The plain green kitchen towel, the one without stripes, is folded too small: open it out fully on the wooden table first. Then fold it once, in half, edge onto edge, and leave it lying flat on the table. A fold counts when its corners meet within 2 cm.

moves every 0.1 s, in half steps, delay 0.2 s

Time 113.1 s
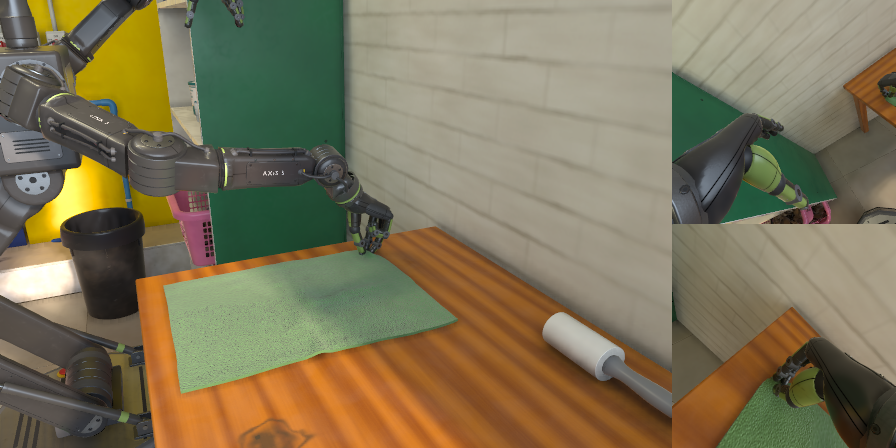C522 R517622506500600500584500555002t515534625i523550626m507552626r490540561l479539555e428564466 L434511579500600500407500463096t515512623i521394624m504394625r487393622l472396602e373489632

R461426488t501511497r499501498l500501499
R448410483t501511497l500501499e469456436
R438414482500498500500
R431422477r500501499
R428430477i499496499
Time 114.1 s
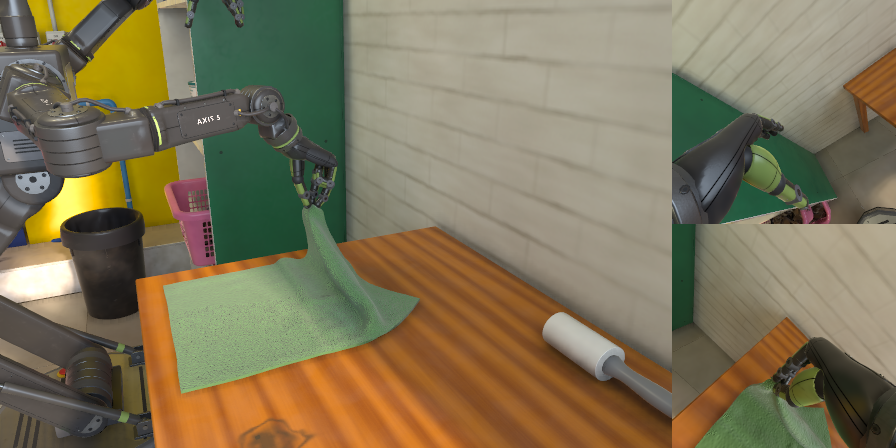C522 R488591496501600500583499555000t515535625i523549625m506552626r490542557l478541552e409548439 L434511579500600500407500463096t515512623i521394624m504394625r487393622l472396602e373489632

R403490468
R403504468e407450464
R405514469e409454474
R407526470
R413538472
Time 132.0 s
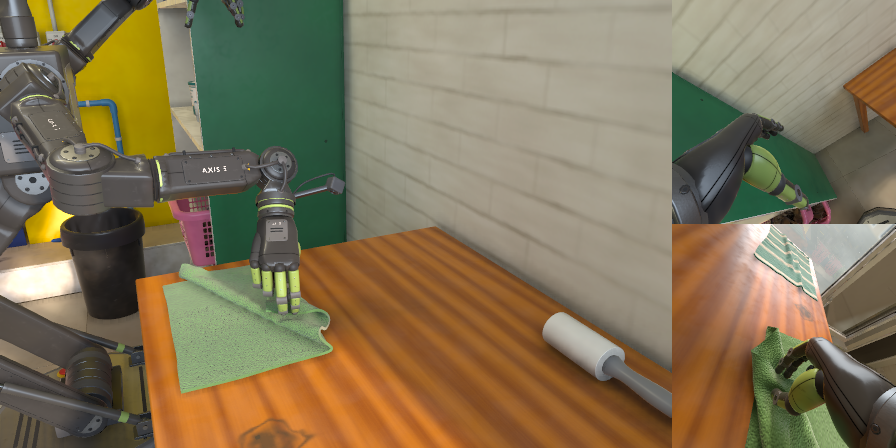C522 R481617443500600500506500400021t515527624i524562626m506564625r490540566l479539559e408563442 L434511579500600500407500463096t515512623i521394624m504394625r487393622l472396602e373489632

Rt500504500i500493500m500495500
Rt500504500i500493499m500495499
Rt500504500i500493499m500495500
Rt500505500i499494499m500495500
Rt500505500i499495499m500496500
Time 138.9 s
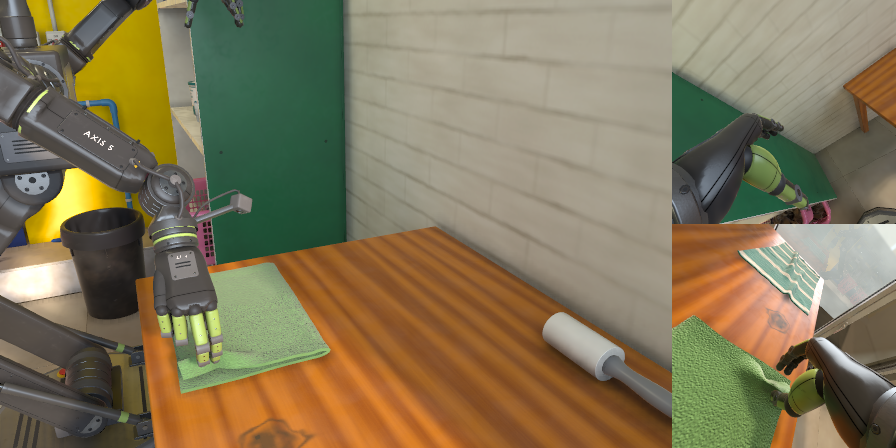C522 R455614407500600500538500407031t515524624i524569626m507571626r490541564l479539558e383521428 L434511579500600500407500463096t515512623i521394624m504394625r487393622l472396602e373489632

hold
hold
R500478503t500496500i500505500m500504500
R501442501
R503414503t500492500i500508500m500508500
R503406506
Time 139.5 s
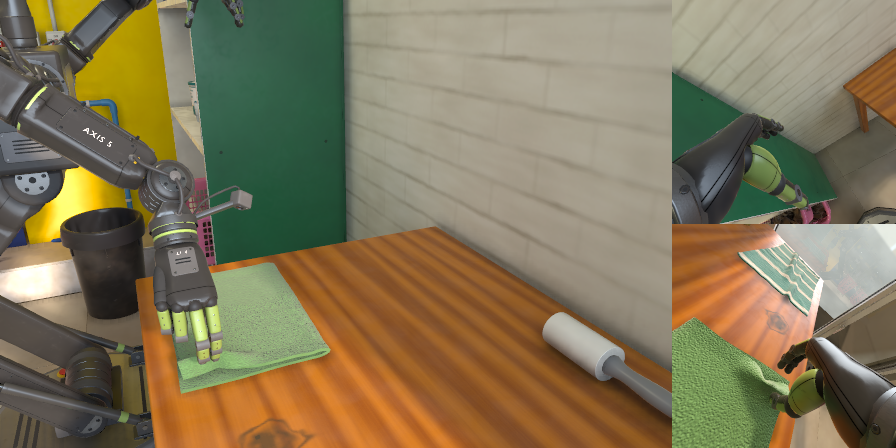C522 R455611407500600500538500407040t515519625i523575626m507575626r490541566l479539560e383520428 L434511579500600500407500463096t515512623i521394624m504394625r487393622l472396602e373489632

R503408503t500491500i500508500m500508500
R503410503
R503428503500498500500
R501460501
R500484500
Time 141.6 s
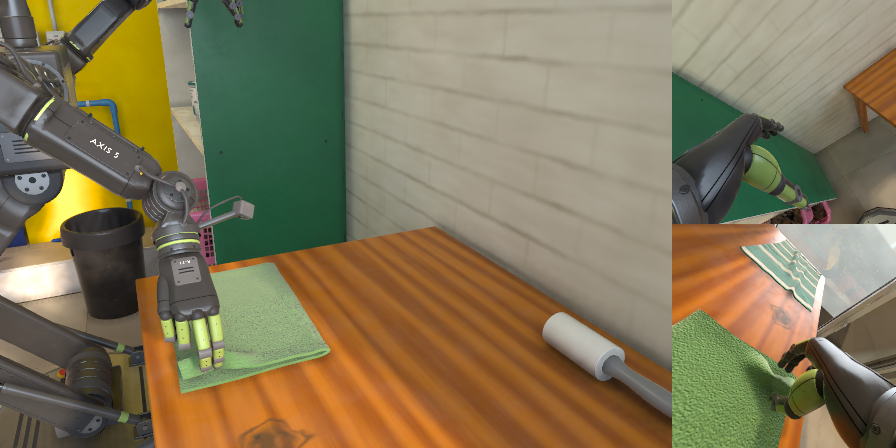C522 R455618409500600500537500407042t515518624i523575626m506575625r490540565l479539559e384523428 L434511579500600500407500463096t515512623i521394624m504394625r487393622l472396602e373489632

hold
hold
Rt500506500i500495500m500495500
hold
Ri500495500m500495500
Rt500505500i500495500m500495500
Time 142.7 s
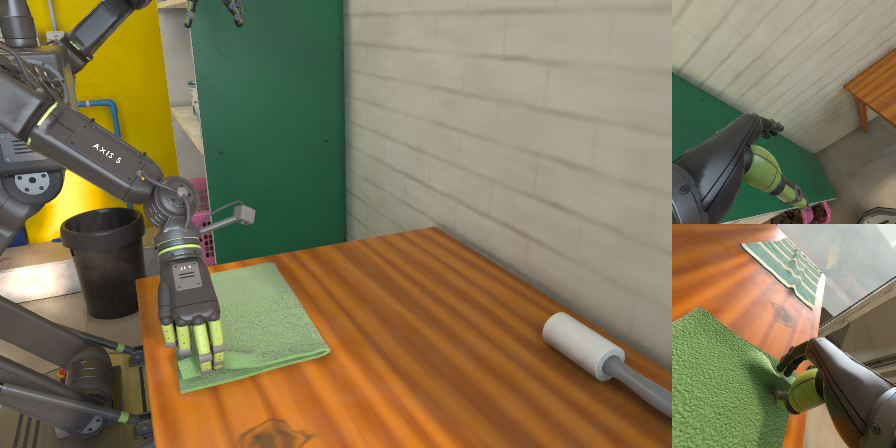C522 R455619409500600500536500407025t515527625i523566625m506567625r490540566l478539560e385524428 L434511579500600500407500463096t515512623i521394624m504394625r487393622l472396602e373489632

Rt500505500i500495500m500495500
Rt500505500i500495500m500495500
Rt500505500i500495500m500495500
Rt500506500i500495500m500495500
Rt500506500i500494500m500495500
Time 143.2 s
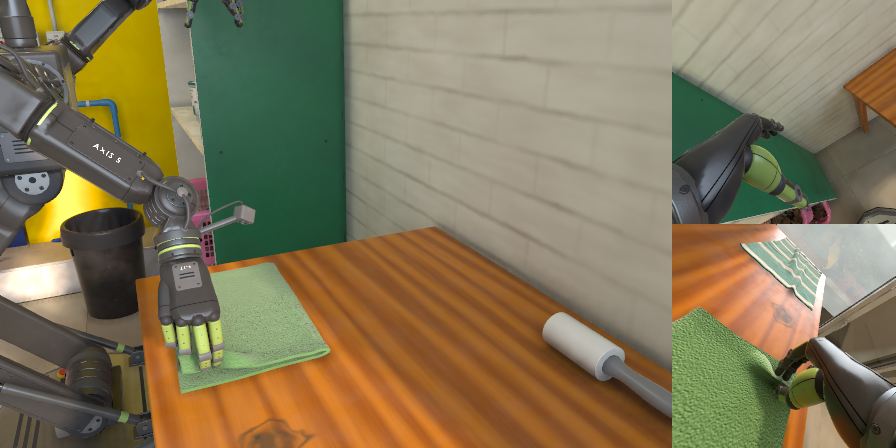C522 R455619409500600500536500407010t515534625i523559626m506559625r490540566l478539560e385524428 L434511579500600500407500463096t515512623i521394624m504394625r487393622l472396602e373489632

Rt500507500i500494500m500494500
Rt500509499i500493499m500494499
Rt500506499i500492498m500492499
Rt500508497i499494498m499495497
Rt500514496i498493498m499493497r500500498l501500498
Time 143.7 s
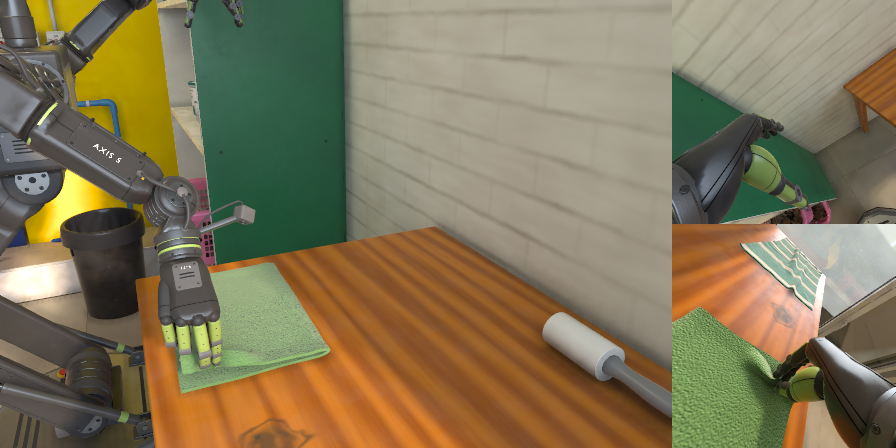C522 R455619409500600500536500407002t515537626i525553627m507554627r490540566l478539560e385524428 L434511579500600500407500463096t515512623i521394624m504394625r487393622l472396602e373489632

Rt500516495i497493497m499493496r500500497
Ri498494498r500500497l501500497
Rr500500497
Rr500500497l500500497
Rr500500497
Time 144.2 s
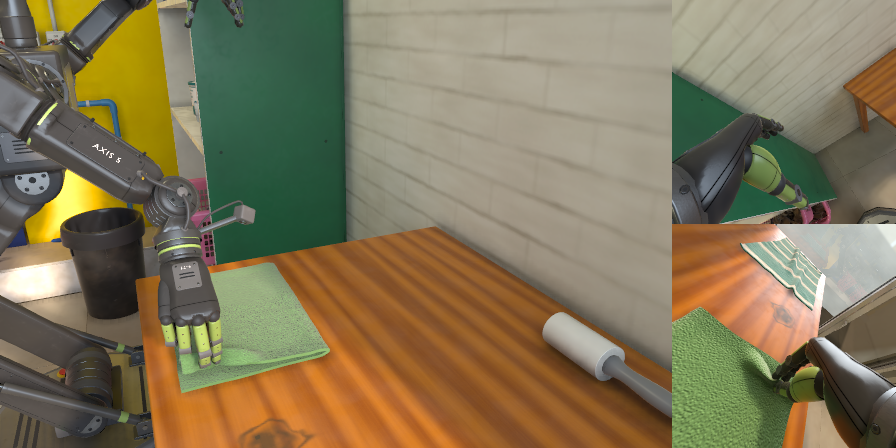C522 R455619409500600500536500407000t515537626i525551626m507553627r490540563l479539557e385524428 L434511579500600500407500463096t515512623i521394624m504394625r487393622l472396602e373489632

Rr500500497l500500498
R499496501499500499500r500501498l500501498
R496488504487500495500r500501498
R494480506475500491500
R494478508469500488500r500501499l500501499
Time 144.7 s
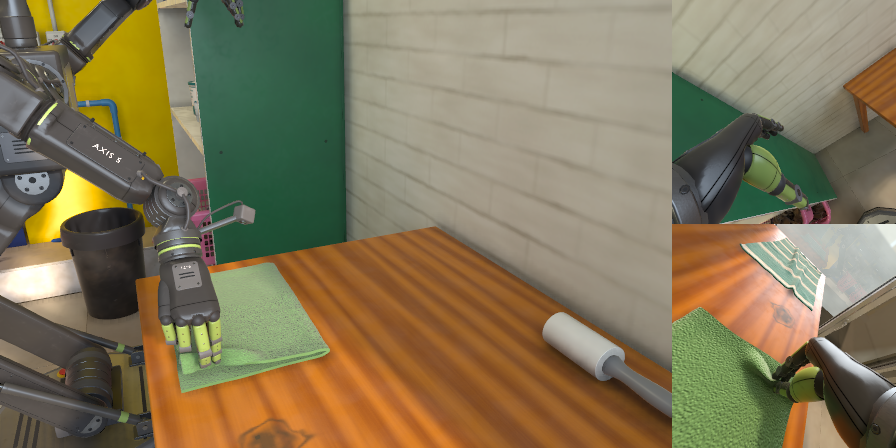C522 R455619409500600500536500407000t515537626i525551626m507553627r490540559l479539554e385524428 L434511579500600500407500463096t515512623i521394624m504394625r487393622l472396602e373489632

R497482508469500488500
R497488508471500487500r499501499
R498494507471500487500r499501499
R497498506469500488500
R496498507471500489500
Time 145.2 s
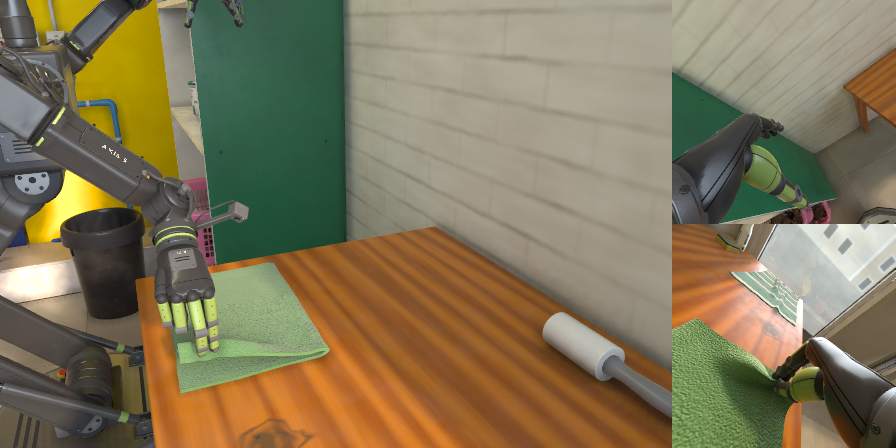C522 R455614410510596474535472411000t515537626i525551626m507553627r490541558l478541552e386525428 L434511579500600500407500463096t515512623i521394624m504394625r487393622l472396602e373489632

R496498507471500489500
R497498506469500488500
R497498506469500488500
R496498504469500488500
R496498504469500488500
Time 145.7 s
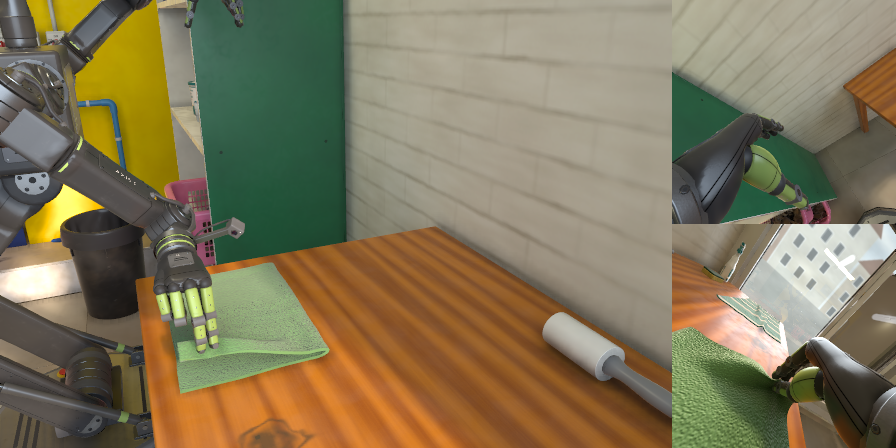C522 R455614410521583448530444423000t515537626i525551626m507553627r490542557l478541552e390535428 L434511579500600500407500463096t515512623i521394624m504394625r487393622l472396602e373489632

R497498506472500488500
R498498504482500492500
R499498501492500497500
R497498500
hold
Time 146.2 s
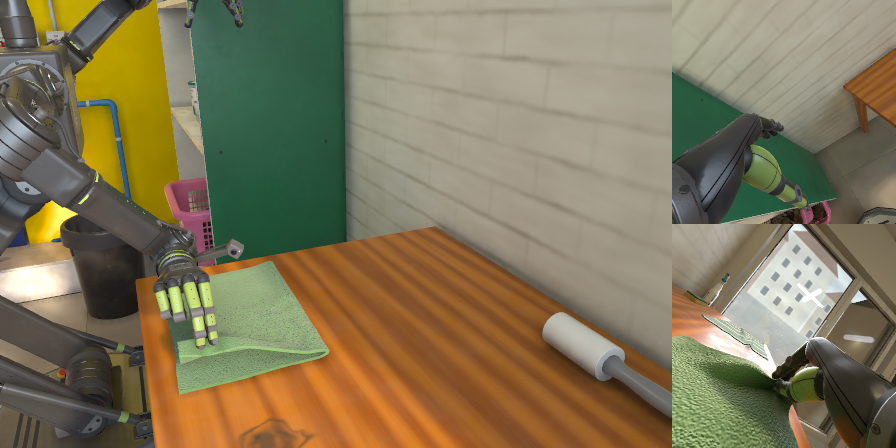C522 R455613411528565430524424439000t515538626i525551626m507553627r490542557l478541552e393546430 L434511579500600500407500463096t515512623i521394624m504394625r487393622l472396602e373489632

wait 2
Rt500512497i498495498m499495497r500500501
Rt500501498i499505500m499503498r500499504l500500502
Rt500490499i499514500m500514499l501498506
Rt500486499i500514500m500515499r500499507l500499504
Rt500486499i499516498m500513499
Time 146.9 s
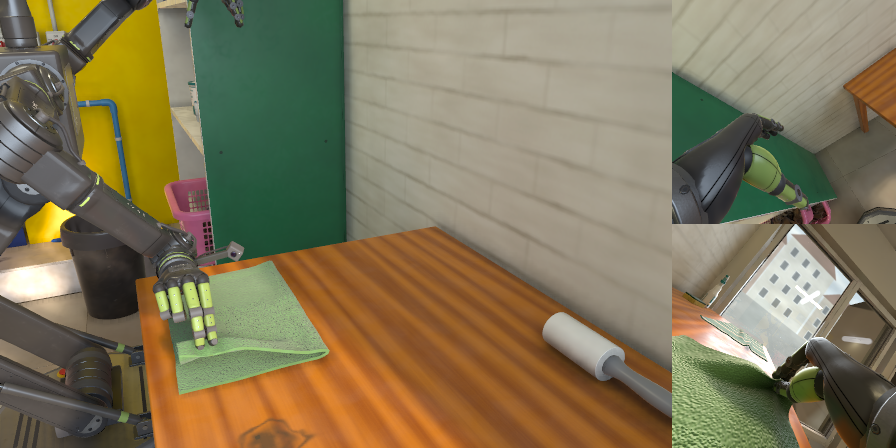C522 R454613411528564429523423440002t514537626i524553626m506555626r490541560l478541553e393546430 L434511579500600500407500463096t515512623i521394624m504394625r487393622l472396602e373489632

Rt500493499i500509498r500499503l500500502
Ri499505500m500502500r500500502
Ri500501500
Rl501500501
hold
hold
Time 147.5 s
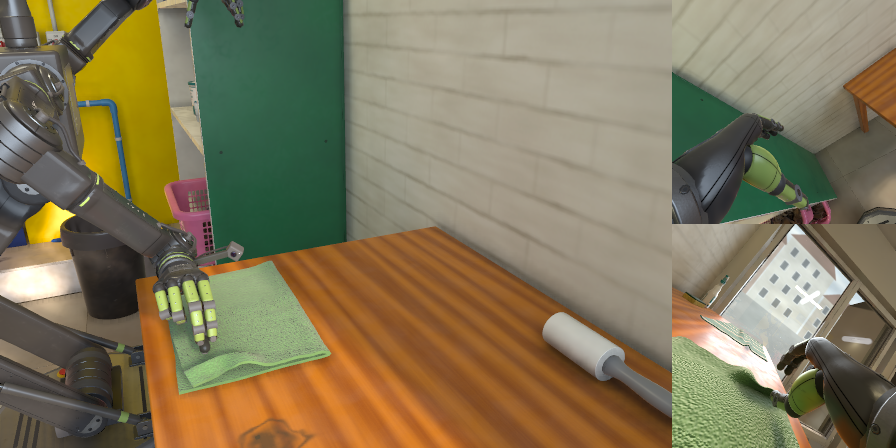C522 R454613411528564429523423440032t515523624i524570625m507570625r490540566l479539559e393546430 L434511579500600500407500463096t515512623i521394624m504394625r487393622l472396602e373489632

R497472506
R496450510506500503500t500499500i500501500m500501500
R497452506518500508500
R500468500529500511500i500502500
R503476494534500512500m500501500
R503478494534498512500t500498500m500502499
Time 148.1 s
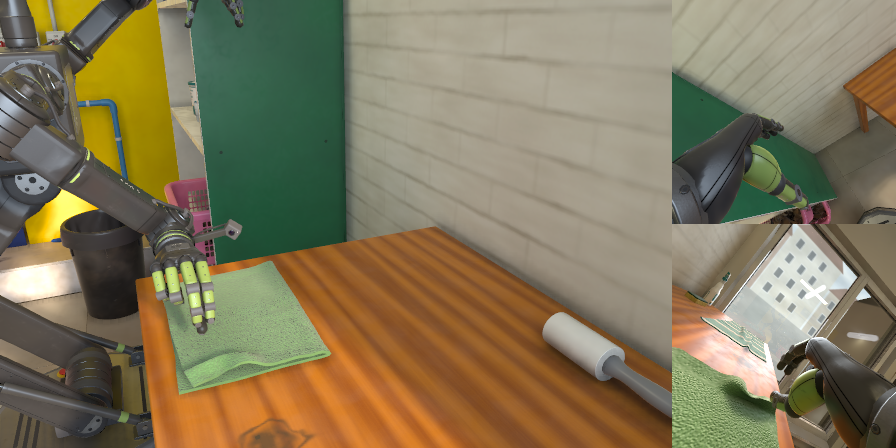C522 R454606412526572435526430433033t515523624i524571625m507571626r490540566l479539559e391538429 L434511579500600500407500463096t515512623i521394624m504394625r487393622l472396602e373489632

R503478494534498515500i500501500m500501499
R502478493534500515500i500501500m500502500
R503478492534500515500i500501500
R504478493535498514500t500498500i500502500
R504480493534498512500m500501500
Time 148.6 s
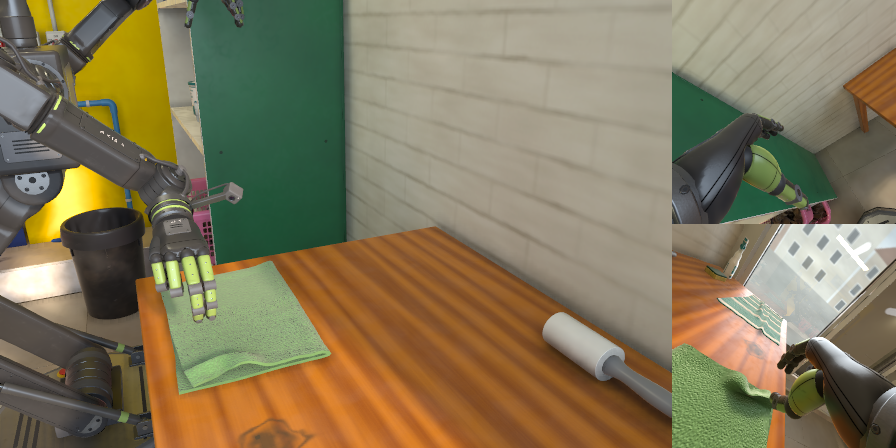C522 R455602410515591462534459415037t515521624i524573625m507573625r490540566l479539559e384522428 L434511579500600500407500463096t515512623i521394624m504394625r487393622l472396602e373489632

R502480493534500512500i500502500m500502500
R502480493534500515500
R504480493532500513500
R503486497521500508500
hold
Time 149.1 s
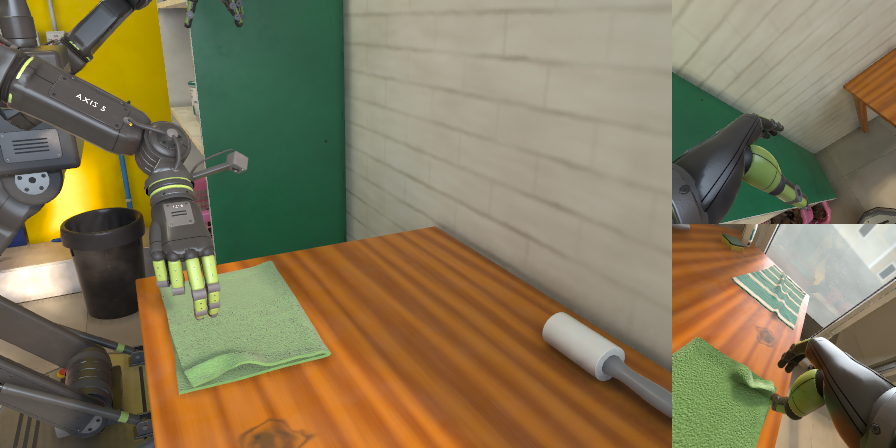C522 R456597409502600493538493408041t515519624i524575625m507575625r490540566l479539559e378514429 L434511579500600500407500463096t515512623i521394624m504394625r487393622l472396602e373489632

R499498501
R497498500500500500500
hold
R499496501
R500502506501500501500
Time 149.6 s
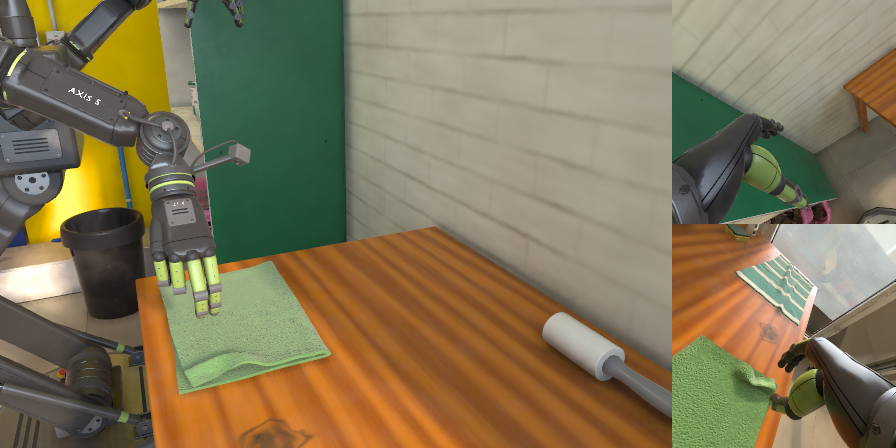C522 R456596409500600500538500407041t515519624i524575625m507575625r490540566l479539559e377513429 L434511579500600500407500463096t515512623i521394624m504394625r487393622l472396602e373489632

R504532521510500504500t501505500i500497500m500497500r500500499
R506562536517502506500t500502500
R505566534517504506500t501508499i500496499m500496499
R504556524513502505500t500500501i500499500m500499500
R503542511506500503500t500498500
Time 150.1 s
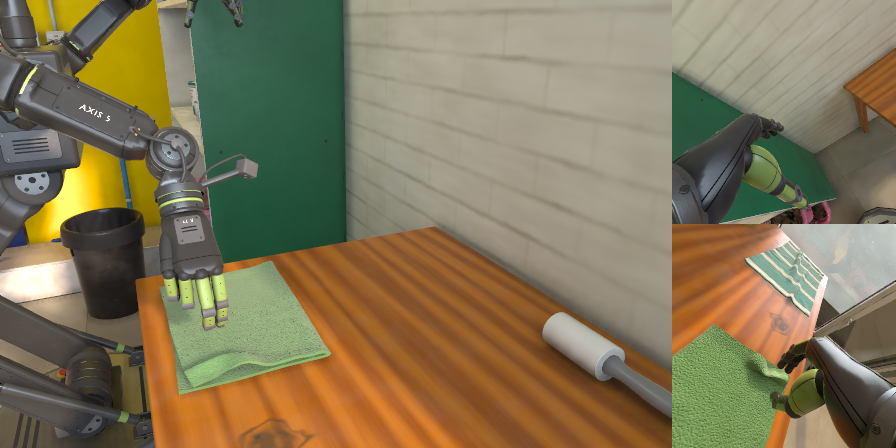C522 R457605414497600509537509408036t515522624i524573625m507573625r490540566l479539559e380518428 L434511579500600500407500463096t515512623i521394624m504394625r487393622l472396602e373489632

R500528500501500501500i500501501
R499518493t500498500
R499514490
R502512487
R502510487
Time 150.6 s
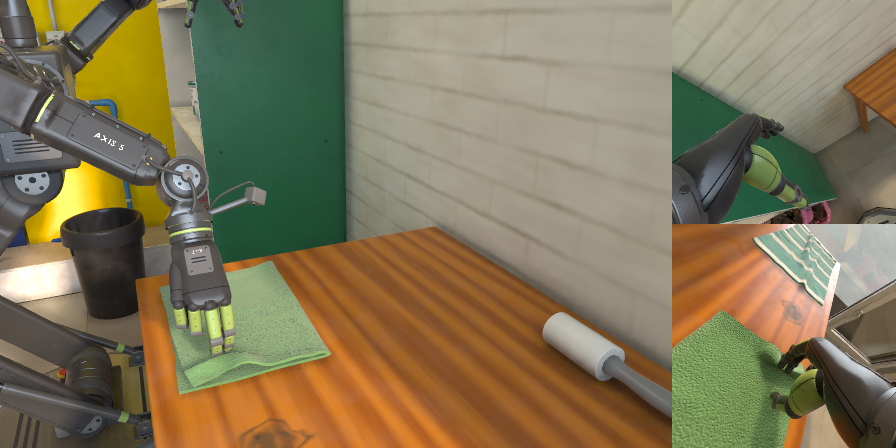C522 R457615416494599513536514408036t515521624i524572626m507572625r490540566l479539559e384524428 L434511579500600500407500463096t515512623i521394624m504394625r487393622l472396602e373489632

R500508486
R499506487
R499504493
R499500499
hold
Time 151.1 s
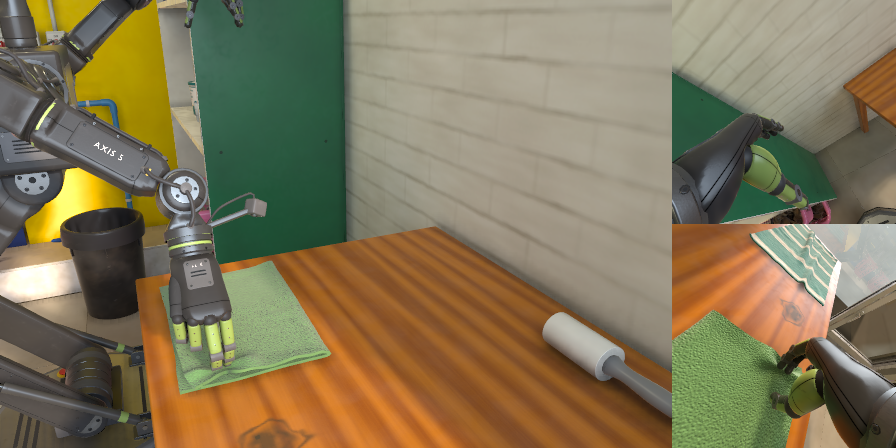C522 R458618411495599513536514408036t515521624i524572626m507572625r490540566l479539559e386526428 L434511579500600500407500463096t515512623i521394624m504394625r487393622l472396602e373489632

Rm499501500
R497498500
R497498494
R495500489m500501501
R490500487
R486498486
R485498487
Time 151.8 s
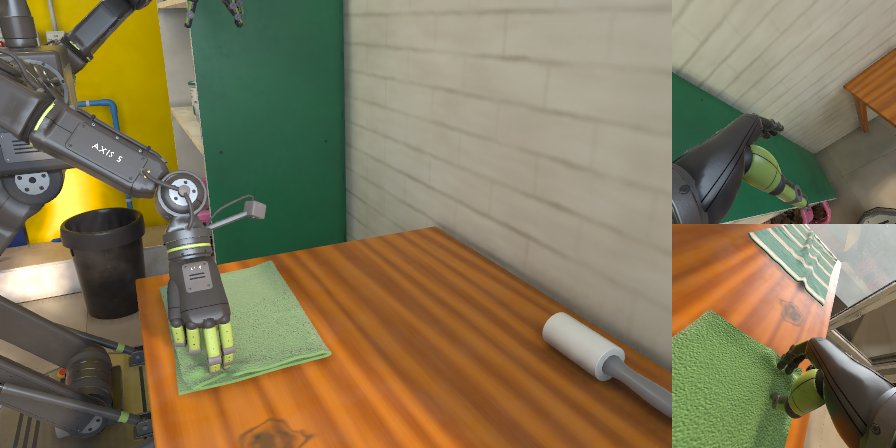C522 R458618410495599513536514408036t515521624i524572626m506572625r490540566l479539559e386526428 L434511579500600500407500463096t515512623i521394624m504394625r487393622l472396602e373489632

R483498488m501502500
R480498488
R482498490i500501499
R489498494m500502501
hold
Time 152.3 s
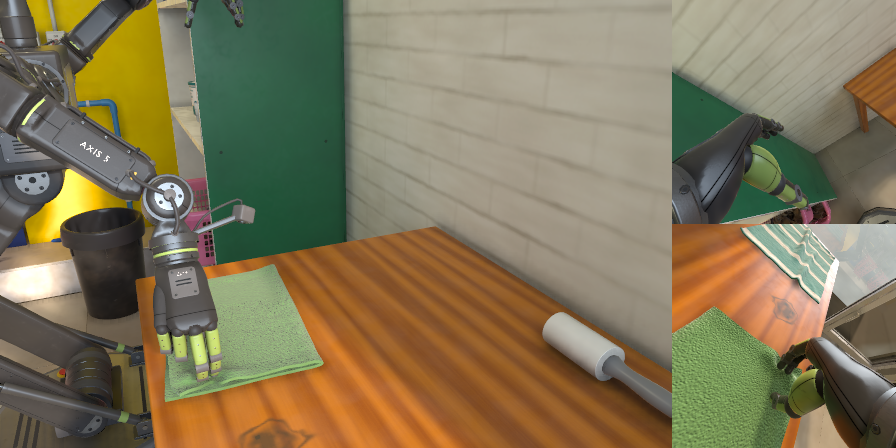C522 R454618406495599513536514408036t515521624i524572626m507572625r490540566l479539559e384523428 L434511579500600500407500463096t515512623i521394624m504394625r487393622l472396602e373489632

hold
hold
R499478501
R499456501m499502500
R499438501494500497500i500499501m499501500
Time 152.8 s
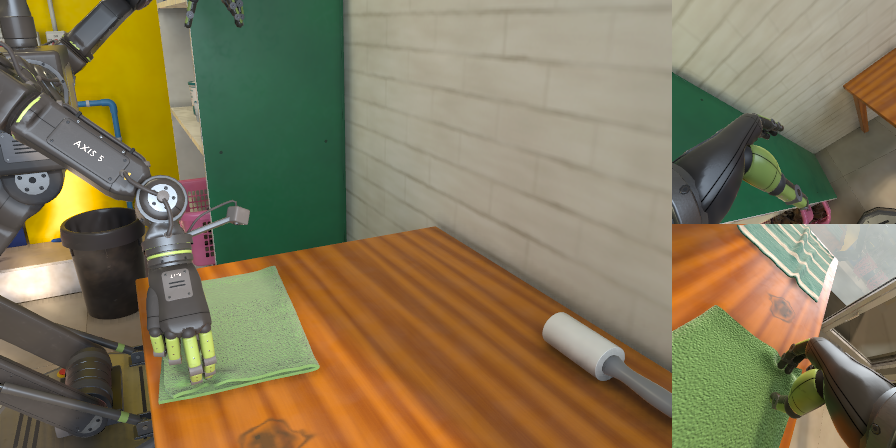C522 R452618405494599513536514408037t515521624i524573625m507573626r490540566l479539559e383522428 L434511579500600500407500463096t515512623i521394624m504394625r487393622l472396602e373489632

R496430498490500496500m500499500
R494426497486500494500
R494426497483500494500
R496450498487500495500
R500478500494500497500
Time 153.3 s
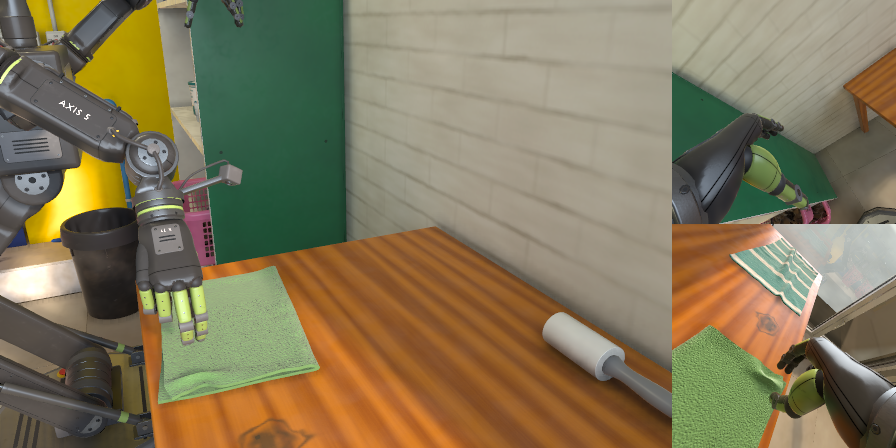C522 R452603404498600506536506407037t515521624i524572626m506573626r490540566l479539559e378513429 L434511579500600500407500463096t515512623i521394624m504394625r487393622l472396602e373489632

R500492500
hold
R499498501
hold
hold
hold
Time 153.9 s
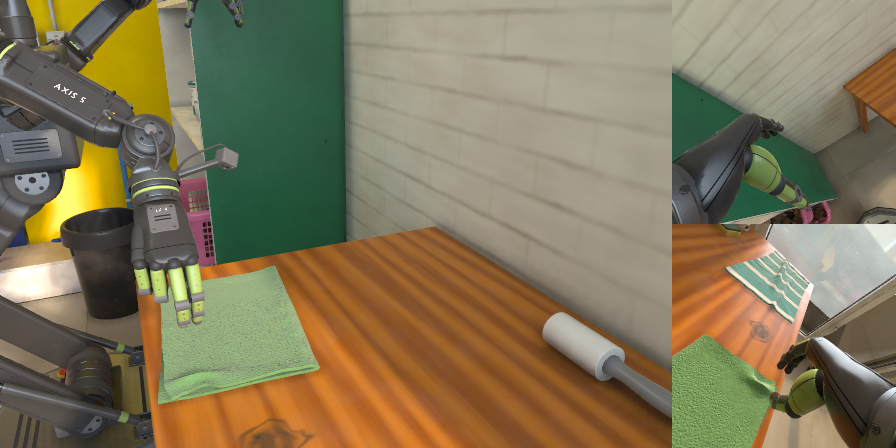C522 R452596403500600500536500407037t515521624i524572626m506573626r490540566l479539559e376510430 L434511579500600500407500463096t515512623i521394624m504394625r487393622l472396602e373489632

R500536506497510500500
R503572509493522498500
R505580509493524498500
R505570509493520498500
R501550507496512498500
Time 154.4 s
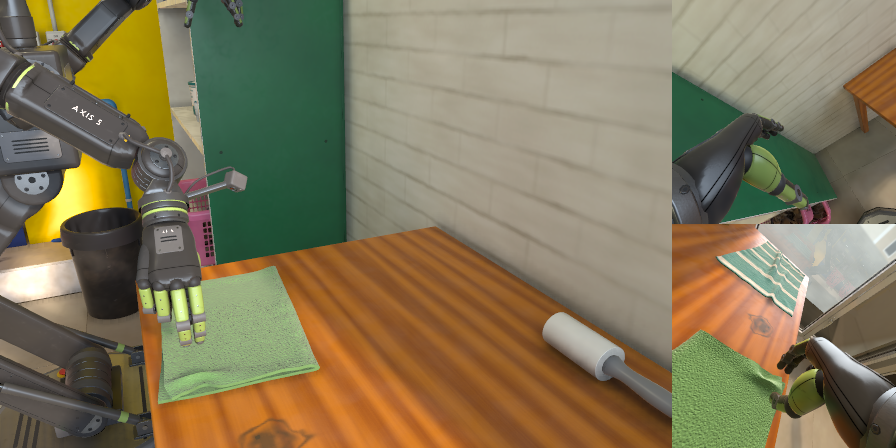C522 R452606404500600497527497404037t515521624i524572626m506573626r490540566l479539559e380515429 L434511579500600500407501463096t515512623i521394624m504394625r487393622l472396602e373489632

R498530504
R497522500
R497522503
R499516501
R500510500t500498500i500502499m500501499
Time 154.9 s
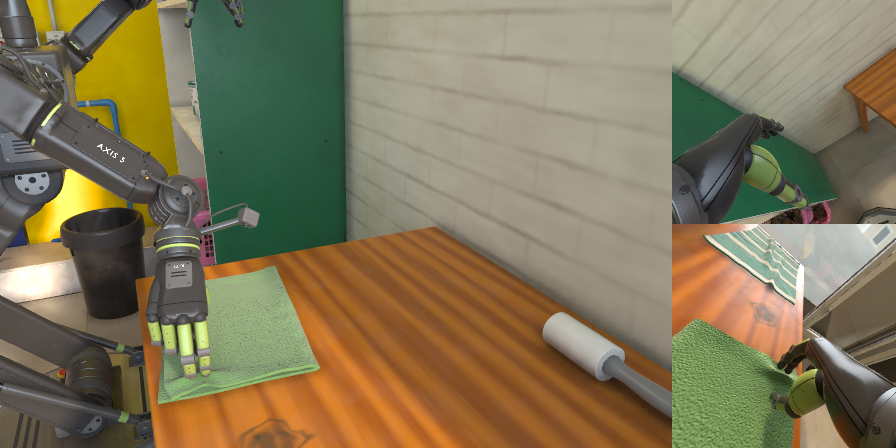C522 R453618405501600495519495402037t515521624i524572626m506573626r490540566l479539559e386525428 L434511579500600500407500463096t515512623i521394624m504394625r487393622l472396602e373489632

hold
R499498499t500496500i500505500m500504500
R500498497
R500498497t500494500i500504500m500505500
R500498497t500495500i500502500m500503500
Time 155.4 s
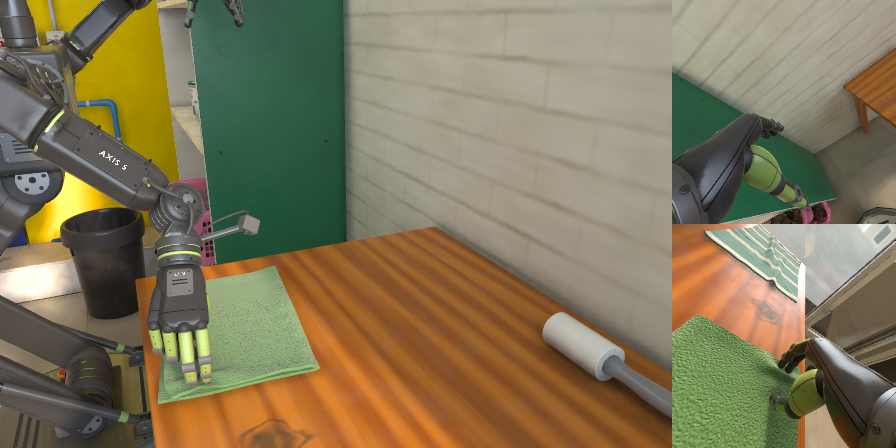C522 R453620405501600495520495402041t515519624i524575625m506575625r490540566l479539559e387527428 L434511579500600500407500463096t515512623i521394624m504394625r487393622l472396602e373489632

R500498497t500493500i500503500m500504500
R499498499
R499498499t501495500
R499498499
hold
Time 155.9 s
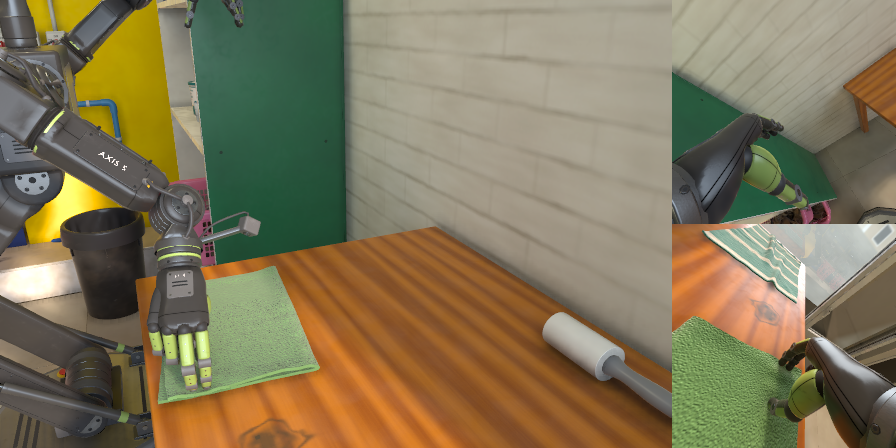C522 R453620404501600495520495402052t515513624i524579625m506580625r490540566l479539559e387527428 L434511579500600500407500463096t515512623i521394624m504394625r487393622l472396602e373489632

hold
R499470501t500499501
R497440503500498500500t500496500i500504500m500503500
R491416505500494500500t500498500
R487404510503488500500t500496500i500507500m500506500
R483396511504484502500t500498500
